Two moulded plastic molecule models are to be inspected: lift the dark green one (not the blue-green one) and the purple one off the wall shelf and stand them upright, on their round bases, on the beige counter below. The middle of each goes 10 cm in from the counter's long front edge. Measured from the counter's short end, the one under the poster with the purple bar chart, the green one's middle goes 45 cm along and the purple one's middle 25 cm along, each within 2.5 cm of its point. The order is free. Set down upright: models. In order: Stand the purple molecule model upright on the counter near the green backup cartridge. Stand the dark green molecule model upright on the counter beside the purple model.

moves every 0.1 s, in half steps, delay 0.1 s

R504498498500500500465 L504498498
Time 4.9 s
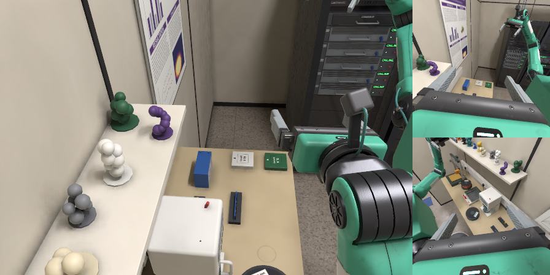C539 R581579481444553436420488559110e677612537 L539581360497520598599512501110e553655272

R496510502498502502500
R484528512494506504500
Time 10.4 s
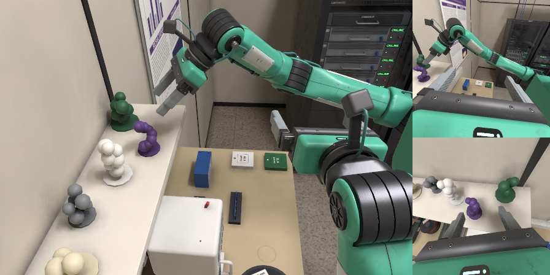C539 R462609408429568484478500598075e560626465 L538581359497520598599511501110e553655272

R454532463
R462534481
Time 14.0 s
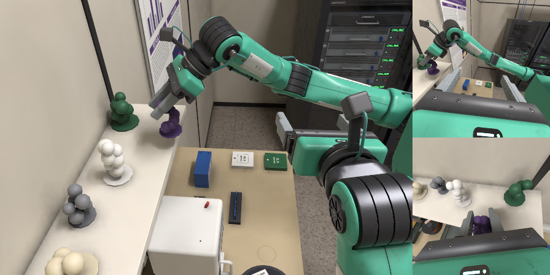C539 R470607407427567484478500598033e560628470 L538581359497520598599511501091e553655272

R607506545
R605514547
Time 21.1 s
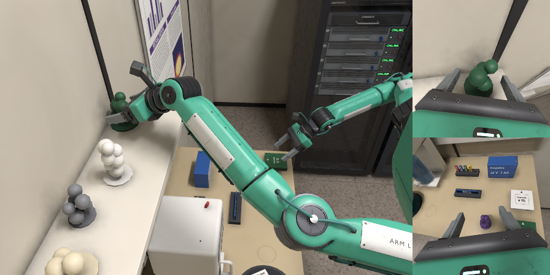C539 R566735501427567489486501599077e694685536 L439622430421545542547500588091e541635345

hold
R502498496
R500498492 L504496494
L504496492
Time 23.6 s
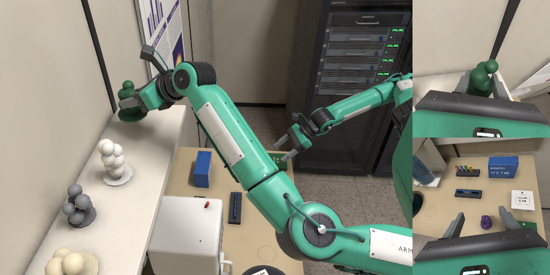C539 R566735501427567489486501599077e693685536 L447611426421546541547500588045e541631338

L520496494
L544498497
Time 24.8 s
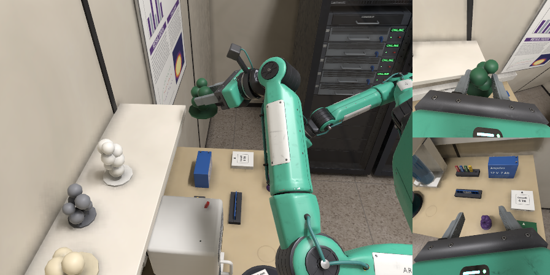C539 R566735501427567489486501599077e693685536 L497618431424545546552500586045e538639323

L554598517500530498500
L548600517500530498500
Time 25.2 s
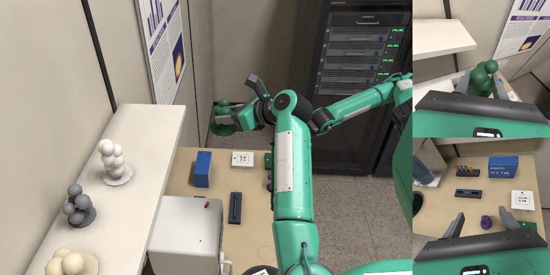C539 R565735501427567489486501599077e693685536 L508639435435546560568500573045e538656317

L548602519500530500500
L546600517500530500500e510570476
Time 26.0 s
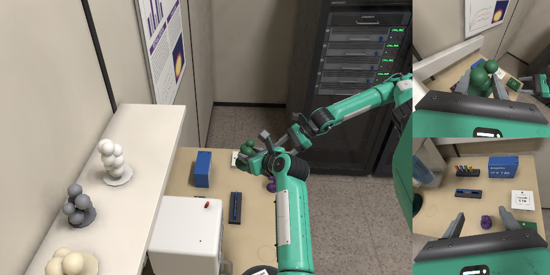C539 R566735501427567489486501599077e693685536 L528686444463545581591500541045e544685309

L544598509500514500500e522556494
L544602509500512500500e526562498
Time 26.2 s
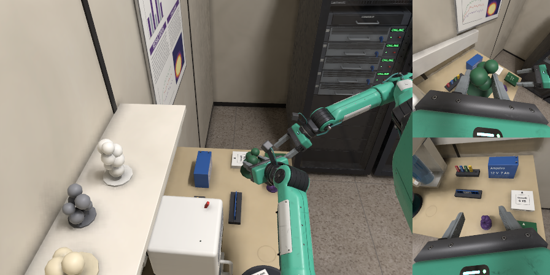C539 R566735501427567489486501599077e693685536 L533697445468545583593500536045e546691308

L544600509500508500500e530564500
L544598509500506500500e534566502
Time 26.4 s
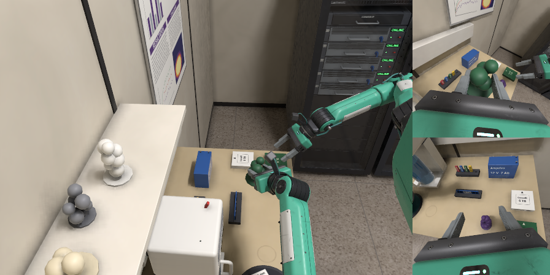C539 R566735501427567489486501599077e693685536 L536705446470545584594501534045e549698308

L544600507e538568505
L546600505
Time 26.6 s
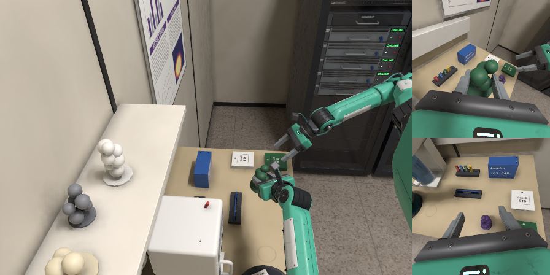C539 R566735501427567489486501599077e693685536 L540716447472545584595500532045e554706309

L546600503
L544600505
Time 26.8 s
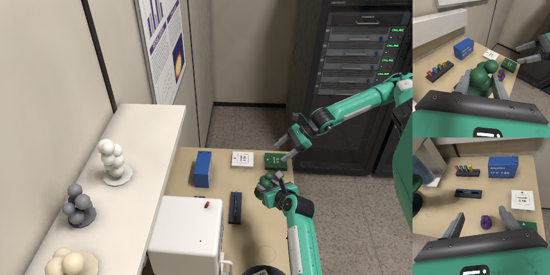C539 R566735501427567489486501599077e693685536 L546730448472545584595500532045e559714309

L542600505e570582507
L540598507e608608511
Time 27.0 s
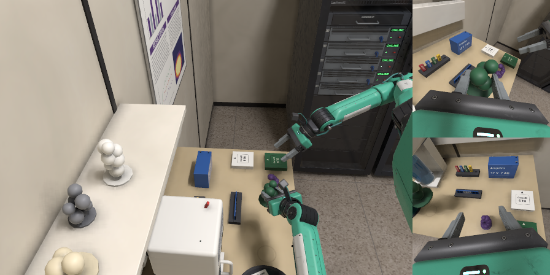C539 R566735501427567489486501599077e693685536 L550738449472545584595500532045e567723310

L536596504e630610516
L528592500500500500500e618586516
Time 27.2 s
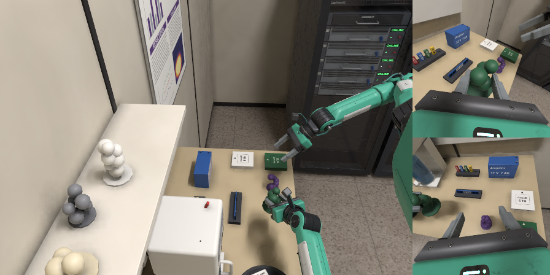C539 R566735501427567489486501599077e693685536 L554749450472546584595500531045e580735311

L518590498e588556513
L508584498e558534511
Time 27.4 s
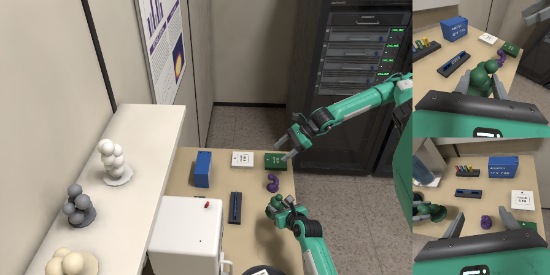C539 R566735501427567489486501599077e693685536 L556760450472546584595500531045e590741312

L502568498e540522511
L500552498e534518510
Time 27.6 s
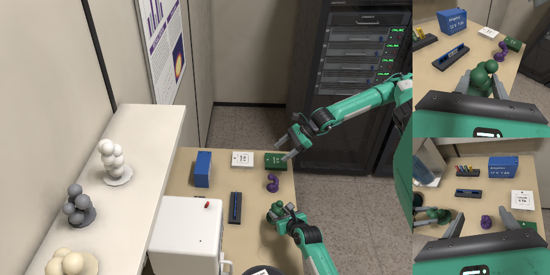C539 R566735501427567489486501599077e693685536 L557768450472546584595500531045e595744313

L502538498e530514510
L502526496e522510508
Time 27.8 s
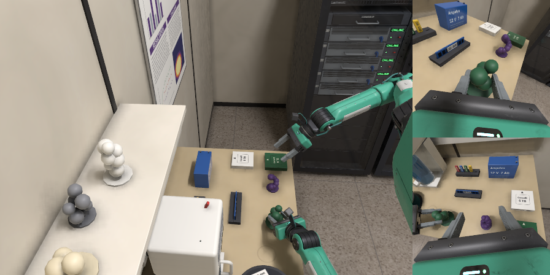C539 R565735501427567489486501599077e693685536 L556774450472546584595500531045e598745314

L502514496e512506504
hold
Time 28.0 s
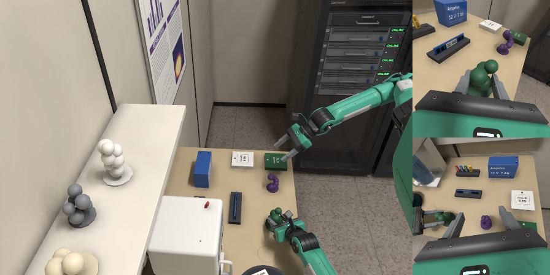C539 R566735501427567489486501599077e693685536 L557777450472546584595500531045e600746315

L502498498
hold
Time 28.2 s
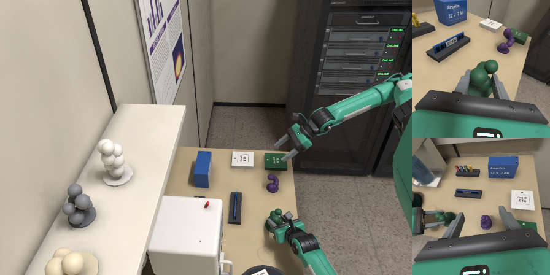C539 R566735501427567489486501599077e693685536 L557777450472546584595500531045e600746315

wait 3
L500500500
hold
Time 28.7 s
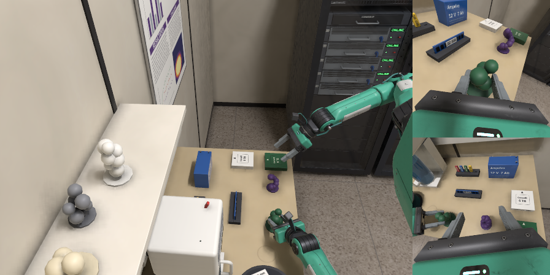C539 R566735501427567489486501599077e693685536 L557777450472546584595500531045e600746315

hold
L500500498500500500540
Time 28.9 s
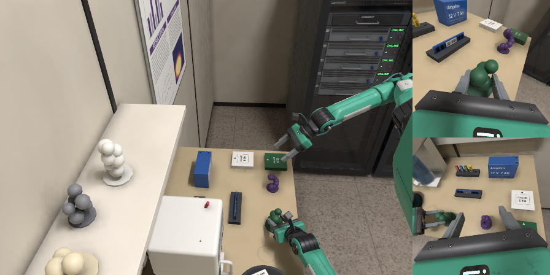C539 R566735501427567489486501599077e693685536 L556777450472546585595500531045e600746315

L500500498500500500540
L500500498500500500540
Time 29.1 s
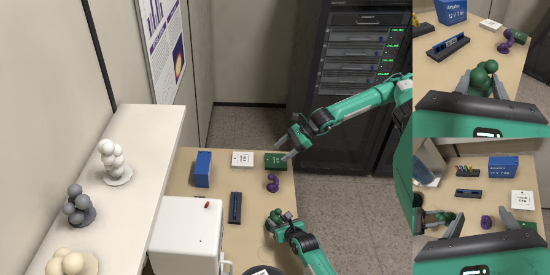C539 R566735501427567489486501599077e693685536 L556777450472546584595500531055e600746315

L502498500500500500525
hold
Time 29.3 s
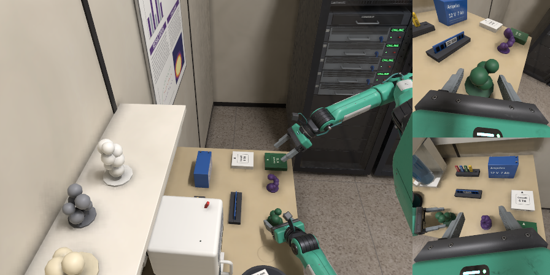C539 R566735501427567489486501599077e693685536 L556777450472546584595500531086e600746315

hold
L502496496
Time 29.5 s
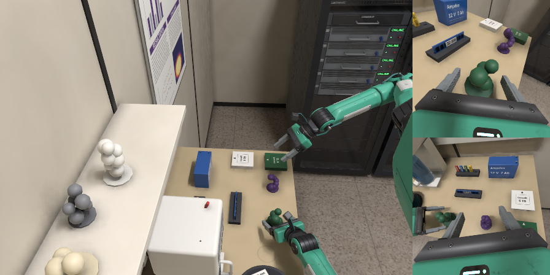C539 R566735501427567489486501599077e693685536 L556777451472546584595500531091e600746315

L504486488e508502494
L508470478e520506484
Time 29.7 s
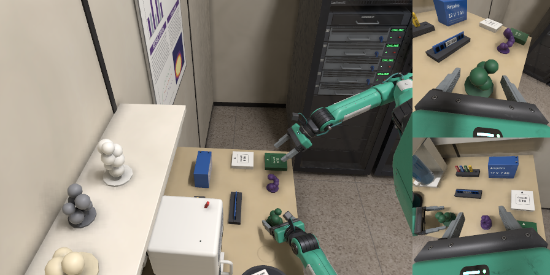C539 R566735501427567489486501599077e693685536 L556776450472546584595500531091e600746315

L512448470e532510480
L512430466e532508480
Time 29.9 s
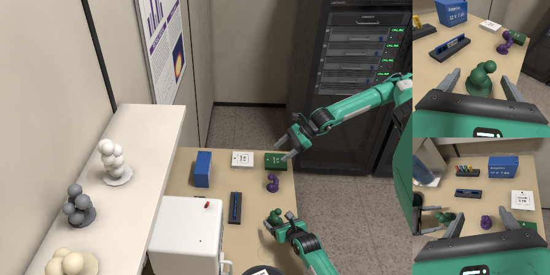C539 R566735501427567489486501599077e693685536 L558771447472546584595500531091e604747312

L510414470e516502482
L506402476
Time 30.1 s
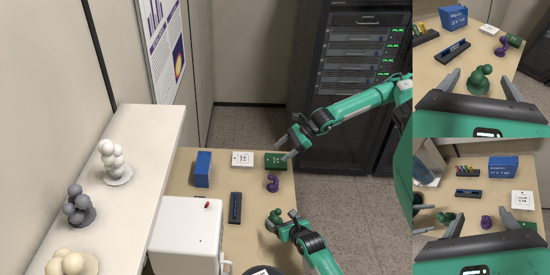C539 R566735500427567489486501599077e693685536 L559762444472546584595500531091e606748310

L504400480
L504406484
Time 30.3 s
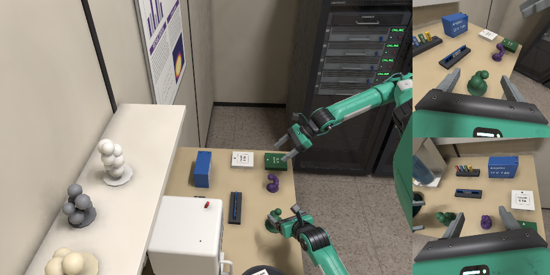C539 R566735501427567489486501599077e693685536 L559749441472546584595500531091e605747309

L506424488
L506444490
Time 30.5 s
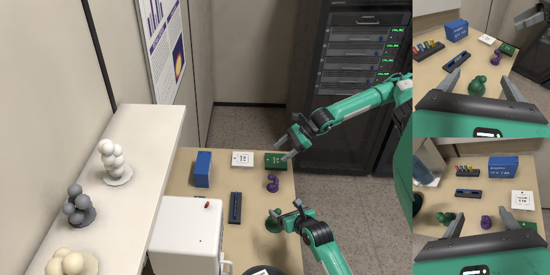C539 R566735501427567489486501599077e693685536 L560742440472546584595500531091e603747310

L504468494
hold
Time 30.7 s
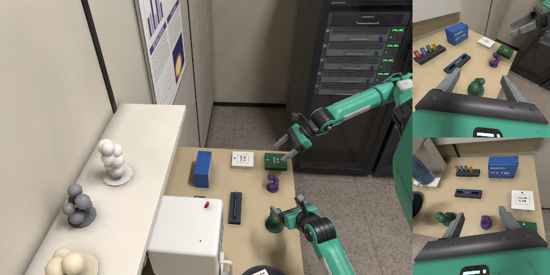C539 R566735501427567489486501599077e693685536 L560739440472546584595500531091e602746310

hold
hold
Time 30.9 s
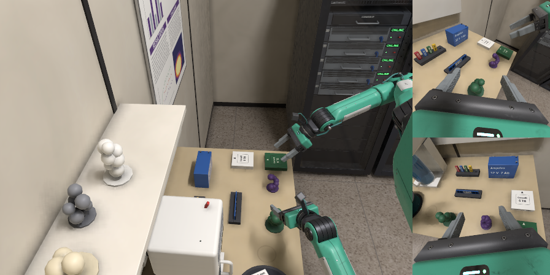C539 R566735501427567489486501599077e693685536 L560739440472546584595500531091e602746310

hold
hold
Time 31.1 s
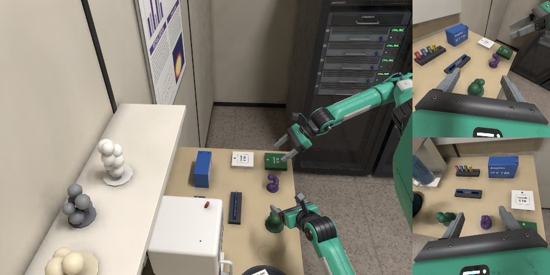C539 R566735501427567489486501599077e693685536 L560739440472546584595500531091e602746310

hold
hold
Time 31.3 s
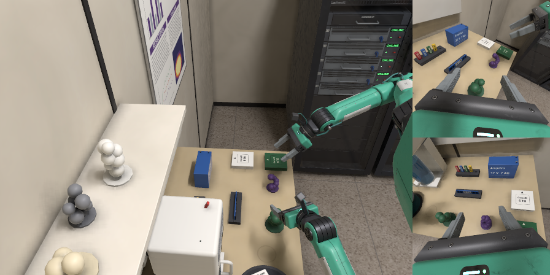C539 R566735501427567489486501599077e693685536 L560739440472546584595500531091e602746310

hold
hold
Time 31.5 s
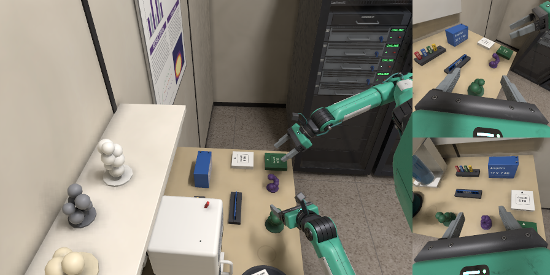C539 R566735501427567489486501599077e693685536 L560739440472546584595500531091e602746310

done
